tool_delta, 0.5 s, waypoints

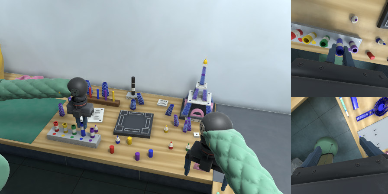R 209 718 623, 0 100 0, 88 0 -48, 110. L -271 873 1061, 0 100 0, 97 0 -22, 20. Base. Camera 1767, 2 55 83, 100 -3 0

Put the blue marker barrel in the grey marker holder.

R500500500 L500500514500500500480
